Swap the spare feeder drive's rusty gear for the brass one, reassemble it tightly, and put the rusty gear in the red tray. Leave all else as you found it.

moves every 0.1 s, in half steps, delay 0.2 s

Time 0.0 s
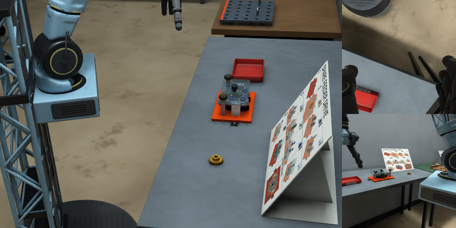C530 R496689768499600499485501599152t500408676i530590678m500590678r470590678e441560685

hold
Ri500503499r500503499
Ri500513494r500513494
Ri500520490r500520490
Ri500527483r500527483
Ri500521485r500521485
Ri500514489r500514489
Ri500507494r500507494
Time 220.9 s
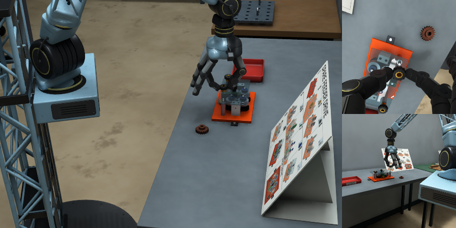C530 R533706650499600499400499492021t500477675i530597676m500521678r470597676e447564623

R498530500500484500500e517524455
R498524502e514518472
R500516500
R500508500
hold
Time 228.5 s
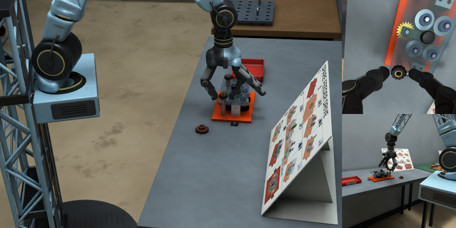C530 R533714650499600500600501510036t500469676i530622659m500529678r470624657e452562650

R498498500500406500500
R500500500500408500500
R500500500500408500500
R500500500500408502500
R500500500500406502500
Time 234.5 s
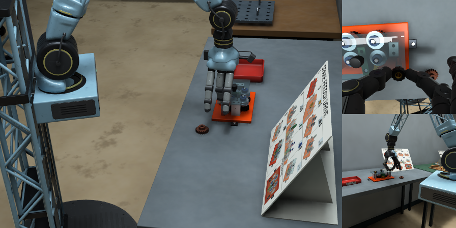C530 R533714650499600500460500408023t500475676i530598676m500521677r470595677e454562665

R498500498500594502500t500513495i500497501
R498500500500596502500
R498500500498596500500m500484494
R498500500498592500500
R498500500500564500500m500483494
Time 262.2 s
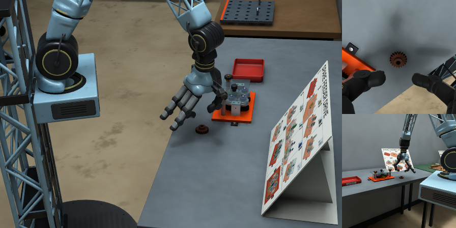C530 R513721630493599512411499454044t500465658i530618663m500533660r470622659e455563660

hold
Rt500503500m500499500r500503497
R500508500t500506500m500496500
R500520498t500506500m500492500
R502530498t500505500m500495500r500503497
R502532500500500500500t500504500m500495500
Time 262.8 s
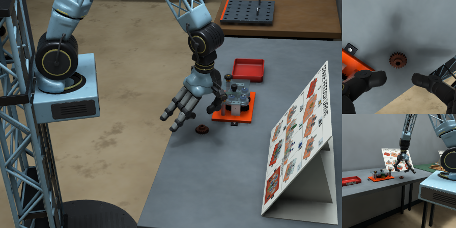C530 R513722630493599512411499454042t500466658i530619662m500532660r470622660e456563660

R500532500m500496500
R500532500t500502500
R500528500t500499499
R500522500t500505497i500504497m500491496r500502499
R500510498t500501500i500506495m500499500r500504496
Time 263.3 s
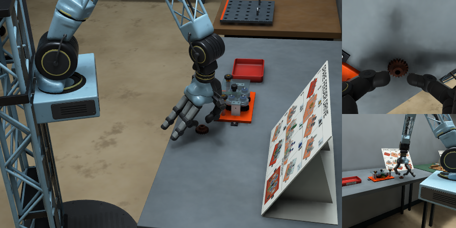C530 R513730629493599512412499453028t500473658i530619662m500524660r470621660e463567659

R500504498t500502499i500505496m500497499r500503497
Rt500500501i500503497m500504502
Rr500501499
Rm500500501
Rt500504500m500496500
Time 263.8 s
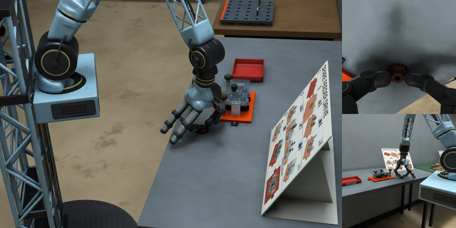C530 R513734629493599512412499453022t500475657i530624658m500521659r470624657e466569658

Rt500506500m500495500
Rm500495500
Rt500499500m500495500
Rt500501499i500498502m500495498r500498502
Ri500496503r500497503
R500498500t500504498i500495504m500496497r500496504
Ri500496503m500496498r500496503
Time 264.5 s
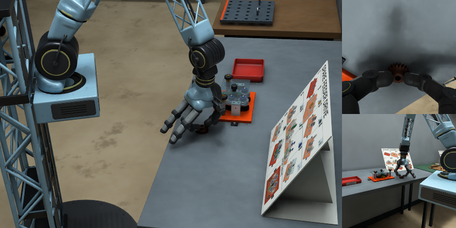C530 R513734629493599512412499453015t500478658i530625657m500517660r470624657e465569658

R500498502i500498502r500498501
R500498500t500504498i500498502m500495498r500499501
R500496500t500505498i500498502r500498502
Ri500497502m500494497
R500496500t500506498m500492497r500499501
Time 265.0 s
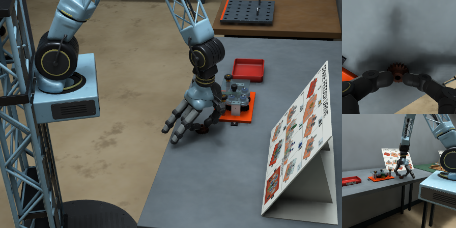C530 R513733629493599512412499453014t500478658i530619662m500516659r470620661e465569658

R500494500
R500488500t500507497i500499501m500490496
R500482500t500508496i500499501m500489494
R500466502i500498502m500488494
R503450506t500509496m500487493
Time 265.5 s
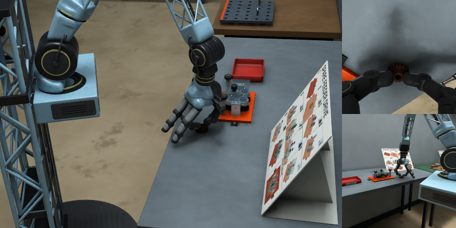C530 R513732629493599512411499453014t500479658i530616664m500516660r470619662e464568659

R511432521500498500500
R520420537500496500500t500510495m500485492r500499501
R529422558500496502500
R536432573500494502500t500510494m500484491
R543448582500492500500
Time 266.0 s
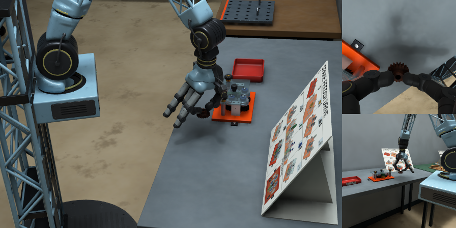C530 R515717633493599512412500452013t500480659i530614666m500516661r470619662e453562662

R544458588502492500500t500511493i500499501m500482490r500499501
R547468592502492502500
R549476594500490500500t500512493m500481489
R547484596500490500500t500513492i500502499r500499501
R547486596502490500500m500480488
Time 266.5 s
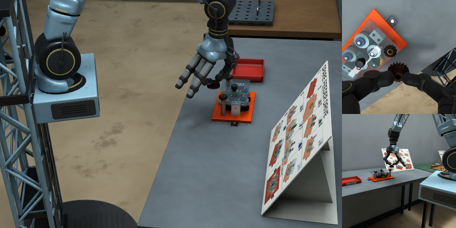C530 R526703655492599511415499447013t500480659i530614666m500516661r470618663e447560669

R549492596502490500500
R549496594502488500500t500514491m500478487r500499501
R547500596502488500500
R547504596502490500500t500515491i500501499m500477486r500499501
R547508596502490498500e535526533
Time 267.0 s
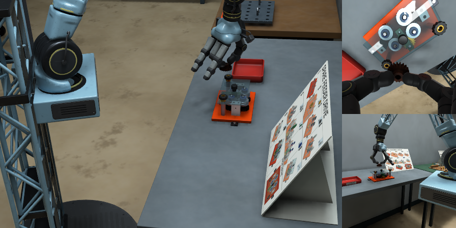C530 R539700681490599510421498439013t500480659i530614666m500516661r470616664e452564679

R547512596502490498500t500516490m500476485r500499501e537530533
R547516592502492498500
R547522592502492500500t500517489i500503498m500475484
R547528592502494500500
R546534590502494498500t500518488i500502498m500474483r500499501
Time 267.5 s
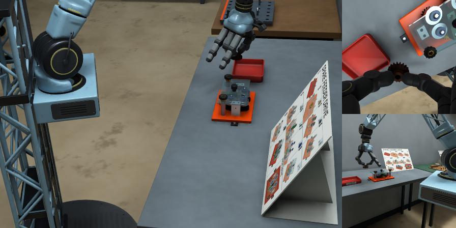C530 R552703706489599509427499432013t500479659i530611668m500516660r470615666e462572689

R541544583
R536552573502498498500t500519488m500473482
R526550551502498500500t500519487i500496503m500472481
R514540524t500520487i500494504
R505522503
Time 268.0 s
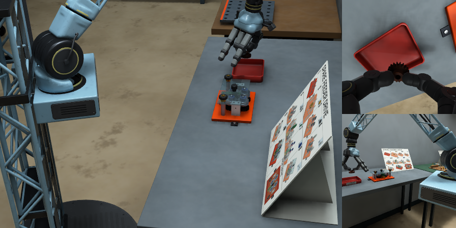C530 R563714729489599509430499428013t500479659i530613666m500516660r470613667e474585701

R500506498t500521486m500471480r500499500
R500500498500500498500t500521485i500497501m500470479
hold
Ri500506496m500469478r500509493
Ri500519486r500509493
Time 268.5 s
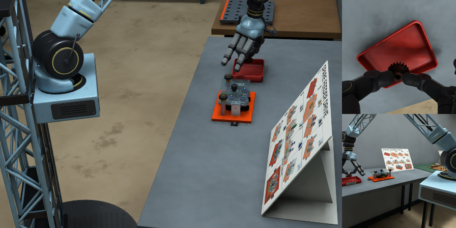C530 R565719732489599510431499428013t500480659i530607670m500516660r470610669e477589704

Ri500519486r500509493
Ri500514489r500509493
hold
Rr500509493
Rr500509493
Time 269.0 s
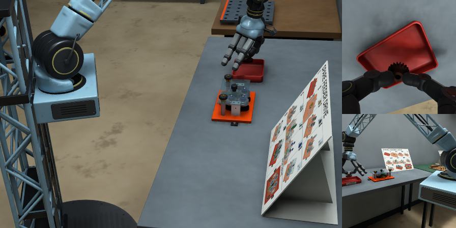C530 R565719732489599509431499428013t500480659i530624657m500516660r470611668e477589704

Rr500509493
hold
hold
R502510498500502500500
R504524497
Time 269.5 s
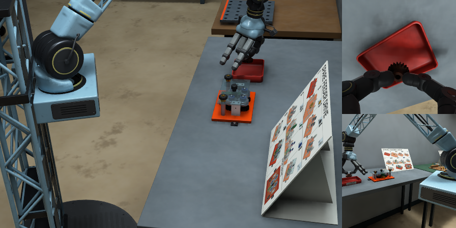C530 R565719732489599509431499428013t500480659i530627655m500516660r470622660e477589704

R504540497500502500500
R504544497500502500500
R502538498
R500530498
R500522498
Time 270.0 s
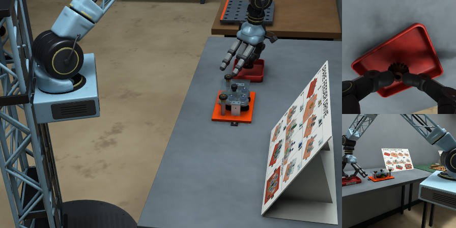C530 R565727732489599509430499429013t500480659i530627655m500516660r470623658e480592705

R500514500
hold
hold
hold
Rt500511493m500483490r500502498
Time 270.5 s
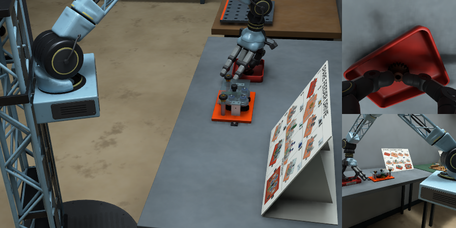C530 R566732732489599509429499429013t500480659i530627655m500516661r470623658e482594705

Rt500499500m500499500r500501500
R500502500m500501500
Rt500499500
Rt500498500
Rm500502500r500501499
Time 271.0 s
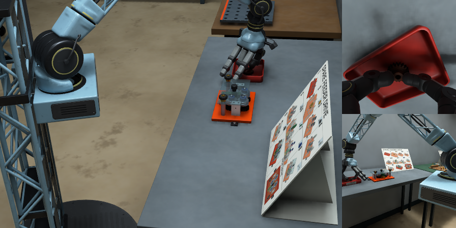C530 R566732732489599509429499429014t500479659i530627655m500516661r470624658e482595705

R500498500t500495500m500506500
R500492500t500493500i500499501m500509500r500503497
R498482500t500491499m500510499
R498470498t500490499m500510499r500505496
R493448497t500490501i500499501m500510501
R487426494t500489507m500511507
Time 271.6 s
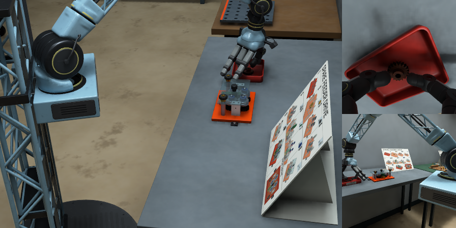C530 R566731732489599509429499429026t500474659i530626656m500524661r470621661e481594705

R474414488t500489512m500511512r500501499
R463414481t500488515m500511514
R448424476t500489511m500510511
R435438472t500489506m500510506
R426456467t500490502m500509502
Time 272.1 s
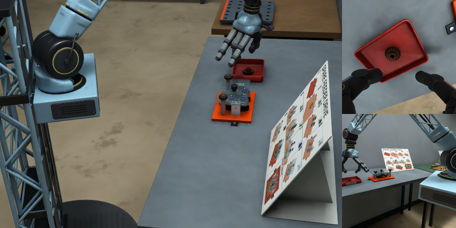C530 R562714730490599509429500429060t500458667i530625657m500541670r470625657e471582701

R428472467
R441486475t500497500
R463494483
R483500493
hold
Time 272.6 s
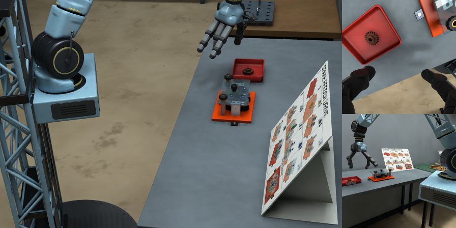C530 R543701721490599510429500429090t500442676i530625657m500555678r470625657e455569693

hold
hold
hold
hold
hold
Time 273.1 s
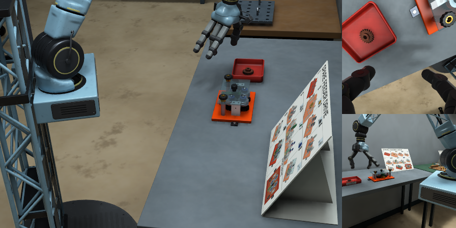C530 R541701721489599509429499429090t500442676i530625657m500555678r470625657e454568693

hold
hold
hold
hold
hold
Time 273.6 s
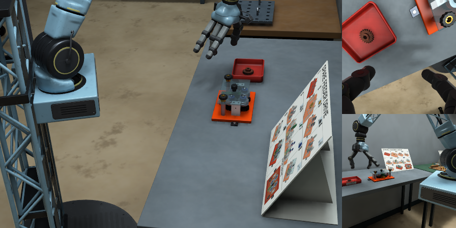C530 R541701721489599509429499429090t500442676i530625657m500555678r470625657e454568693

hold
hold
hold
hold
hold
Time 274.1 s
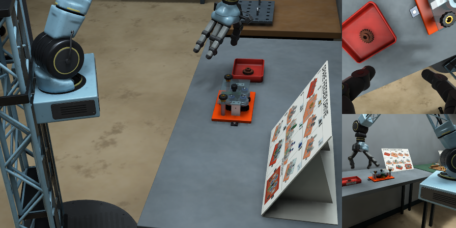C530 R541701721489599509429499429090t500442676i530625657m500555678r470625657e454568693

done
